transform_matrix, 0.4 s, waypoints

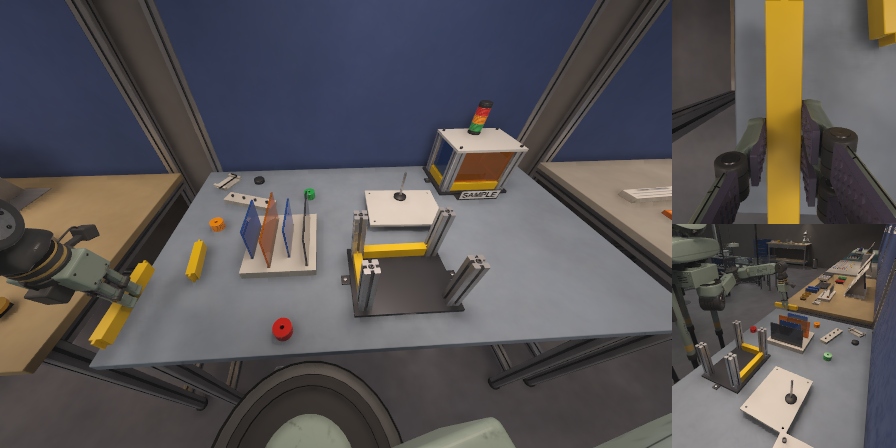R 566 341 76, 17 -3 -98, -18 -98 0, 22. Base. Camera 235 -22 500, 69 -19 -70, -27 -96 0
matrix: 0.968 -0.182 0.171 0.566 -0.179 -0.983 -0.032 0.341 0.174 0.001 -0.985 0.076; gripper: 0.022
base: 0.000 0.000 0.000

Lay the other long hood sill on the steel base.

matrix: 0.831 -0.536 0.152 0.534 -0.527 -0.844 -0.094 0.204 0.179 -0.002 -0.984 0.141; gripper: 0.012
